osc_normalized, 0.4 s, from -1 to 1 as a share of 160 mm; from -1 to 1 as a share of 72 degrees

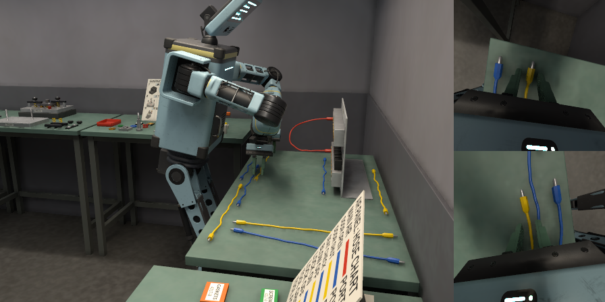R 258 -90 19, -1 -32 -95, -100 3 1, 25. L 263 302 15, 1 36 -93, 100 -2 0, 32. Base. Camera 494 -1781 577, -21 94 -26, 98 21 -1

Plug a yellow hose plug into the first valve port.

[-0.007, -0.173, -0.001, 0.000, 0.000, 0.000, 0.54, 0.000, 0.000, 0.000, 0.000, 0.000, 0.000, 0.41, 0.000, 0.000, 0.000]
